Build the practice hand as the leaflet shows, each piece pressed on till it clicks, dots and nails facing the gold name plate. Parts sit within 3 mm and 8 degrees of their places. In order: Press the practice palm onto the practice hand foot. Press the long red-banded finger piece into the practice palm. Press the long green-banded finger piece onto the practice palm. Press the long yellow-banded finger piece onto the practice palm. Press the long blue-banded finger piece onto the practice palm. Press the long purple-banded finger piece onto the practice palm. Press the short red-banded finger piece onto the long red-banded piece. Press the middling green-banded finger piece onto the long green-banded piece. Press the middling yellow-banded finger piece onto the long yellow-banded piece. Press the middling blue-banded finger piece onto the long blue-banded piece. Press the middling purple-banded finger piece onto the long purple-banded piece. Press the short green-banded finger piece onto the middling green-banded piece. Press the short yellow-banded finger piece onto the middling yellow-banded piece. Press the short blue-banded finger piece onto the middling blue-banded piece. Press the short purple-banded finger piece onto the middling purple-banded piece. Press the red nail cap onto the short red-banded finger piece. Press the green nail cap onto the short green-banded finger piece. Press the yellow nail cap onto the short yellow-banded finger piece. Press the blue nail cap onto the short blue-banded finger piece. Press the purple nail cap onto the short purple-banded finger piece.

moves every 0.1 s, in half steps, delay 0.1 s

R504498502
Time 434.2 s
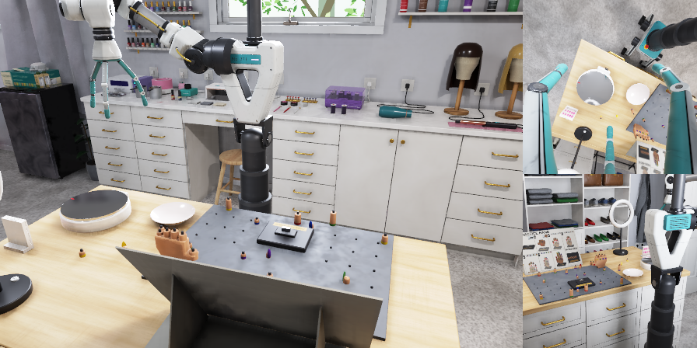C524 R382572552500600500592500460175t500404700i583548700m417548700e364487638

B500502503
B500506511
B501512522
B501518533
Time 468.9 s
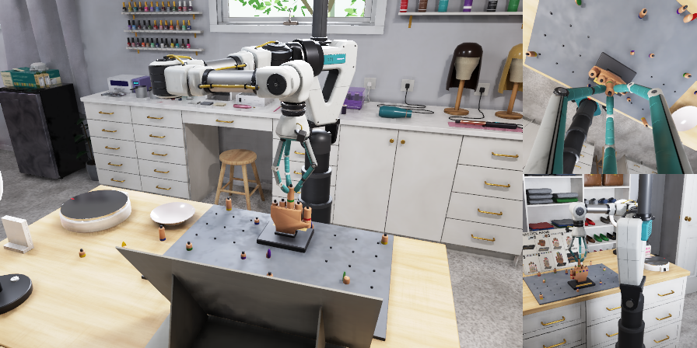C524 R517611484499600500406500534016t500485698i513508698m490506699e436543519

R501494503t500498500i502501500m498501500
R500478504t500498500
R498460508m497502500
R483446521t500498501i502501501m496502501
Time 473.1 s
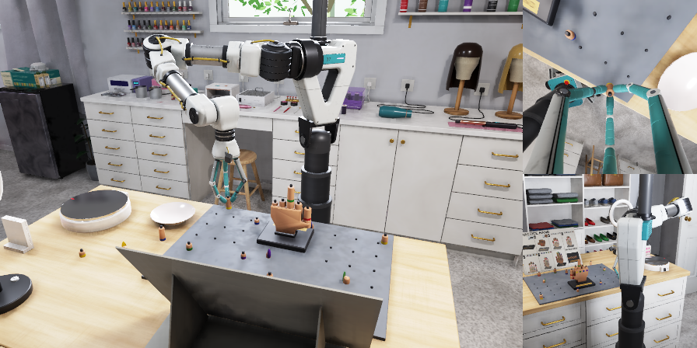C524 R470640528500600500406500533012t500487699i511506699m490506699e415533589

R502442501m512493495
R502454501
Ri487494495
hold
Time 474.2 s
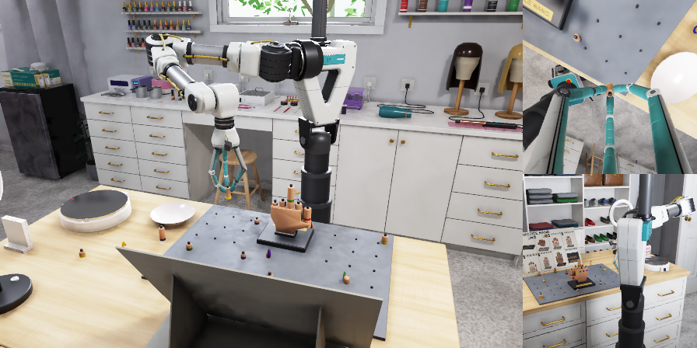C524 R470632528500600500406500533012t500488699i511506699m490506699e415532592

R503498499
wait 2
R513480491
R526460479
R545436462
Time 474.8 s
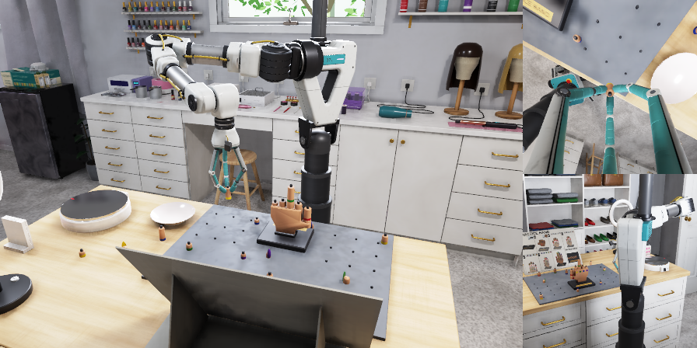C524 R471632528500600500406500533012t500488699i511506699m490506699e415532592

R560422449e494518420
R573416440m511492495e498522393
R578414433e503524377
R584414431
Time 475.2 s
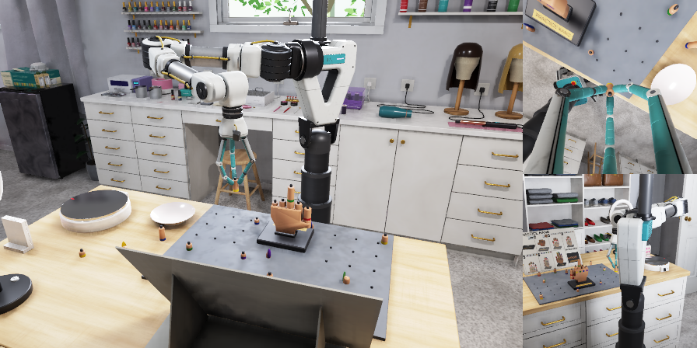C524 R480619519500600499406501533012t500488699i511506699m490506699e414535574

R585414428
R587418429
R588422427
R591426426
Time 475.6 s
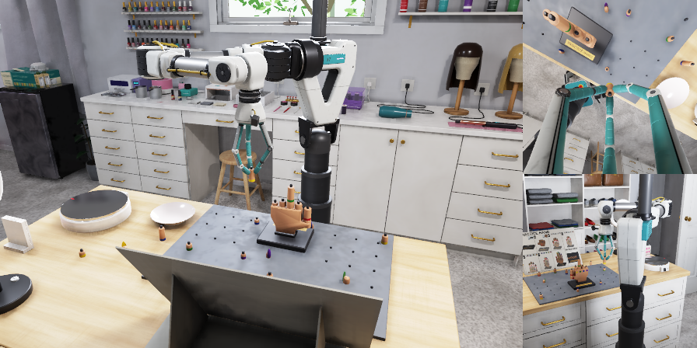C524 R494606507500600500406500533012t500487699i511506699m490506699e419538550

R592432424
R597440422
R598452420
R594476423
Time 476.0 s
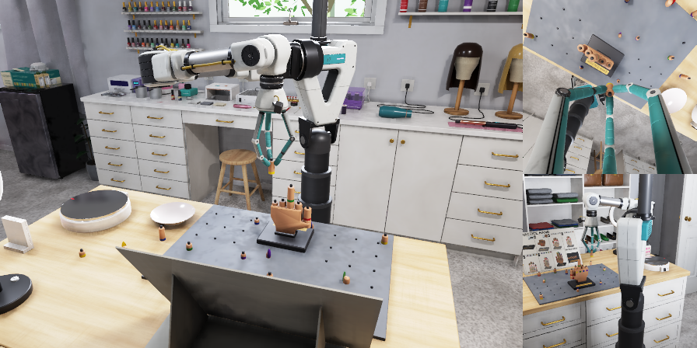C524 R508595494500600500406500533012t500487699i511506699m490506699e431540526

R586506430i488493495m512493495e568506413
R563544451
R541574469
R519582487
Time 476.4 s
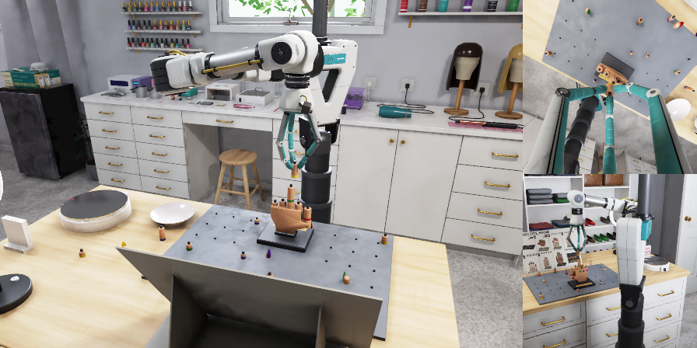C524 R521596484500600500406500533012t500487699i511506698m490506699e440541515

R506572496
R502548501
R501528503
hold
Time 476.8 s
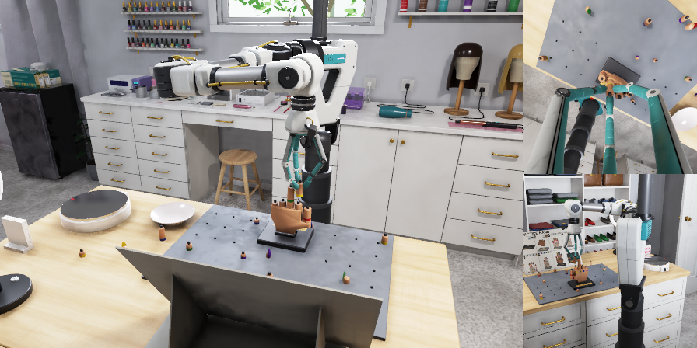C524 R523609481500600500406500533012t500487699i511506698m490506699e441544514

hold
hold
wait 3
R501498507
hold
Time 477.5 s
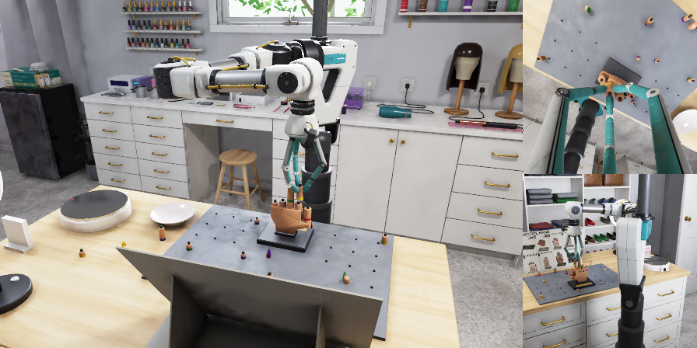C524 R523610481500600500406500533012t500487699i511506698m490506699e441544514

Ri489492496
R500496504
hold
hold
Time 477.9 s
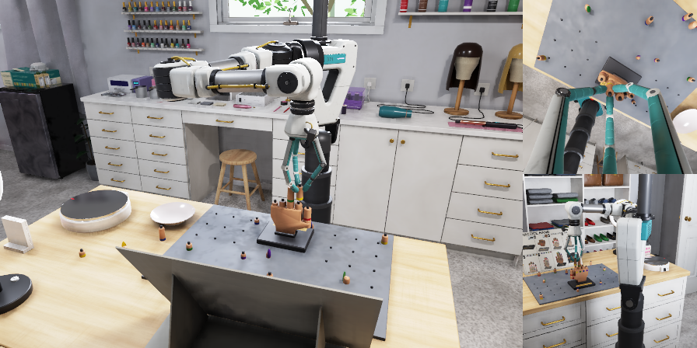C524 R523610482500600500406500533012t500487699i511506699m490506699e441544515

R500502504501500503500
R500506504
R500510504
R500512504i487493495
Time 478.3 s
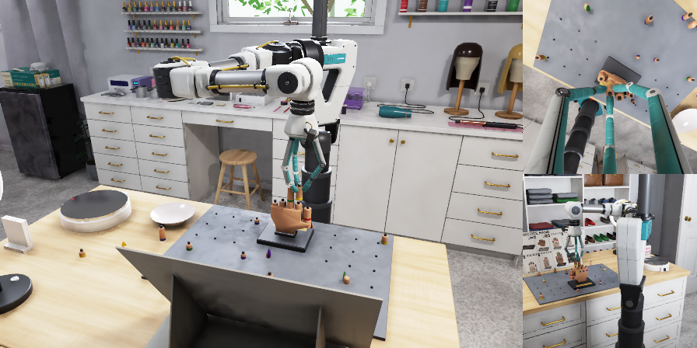C524 R523610482499600500406499533012t500487699i512506699m490506699e441544514

R500510504
R500508504
hold
hold
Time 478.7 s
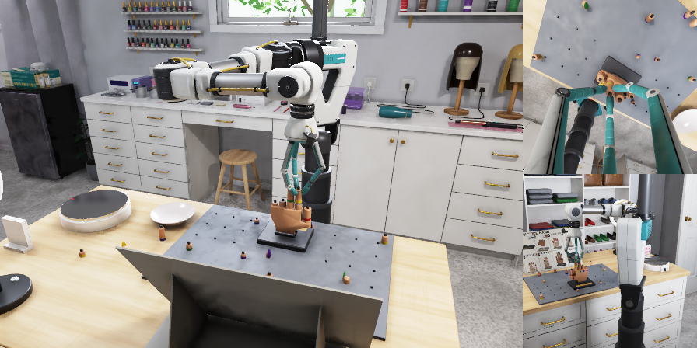C524 R522612482499600500406499533012t500487699i511506699m490506699e441544514

hold
hold
R503500504t500514495i481490492m518489492
R501502503t500516494i478488490m521488490
R501508503t500517494m522487490
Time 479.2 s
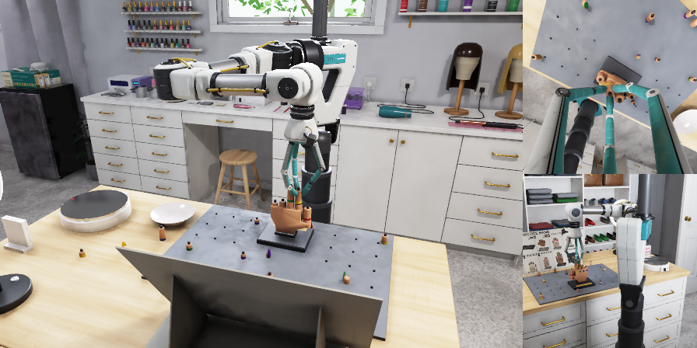C524 R522613482499600500406499533011t500488698i511506699m490506699e441545514

R501510503i478487490
R501510503
R500508504502500501500
hold
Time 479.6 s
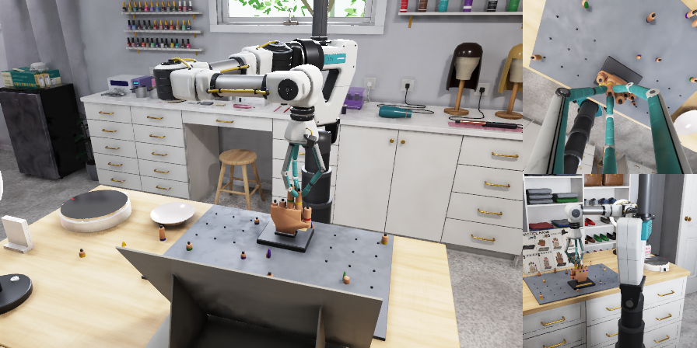C524 R523614482499600500406499533011t500488698i511506698m490506698e441545514

hold
R501502503t500512496i483490493m516490493
R501498503t500504499i494497498m506497498
Rt500499500i501500500m499500500
Rt500499500i501501500m499501500
R500498504t500498500i501501500m499501500
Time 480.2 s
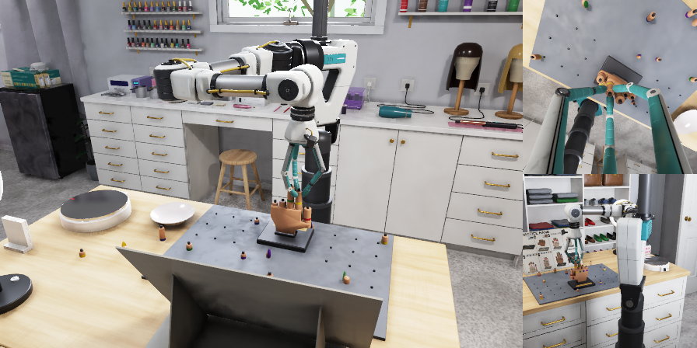C524 R522614482499600501406499533015t500486699i513507699m488507699e441545514

R500494504t500498500i502501500m499501500
R500476504t500497500i503501500m497501500
R496454503500502500500i502501500m498501500
R476430504500506500500m497502500
R448422506500512500500t500499500i501501500
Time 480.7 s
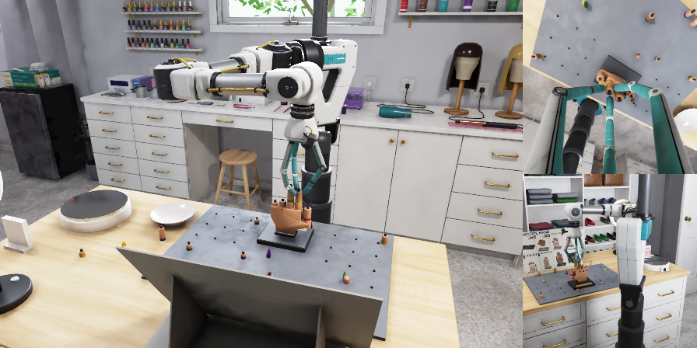C524 R522611482499600501406499533021t500483699i515508699m486508699e441544514

R410436508500522500500t500498501i502501501m498501501
R382460510498532499500t500497501i502502501m498501501
R363490512499542502500
R357510512499546502500t500498500i502501500m498501500
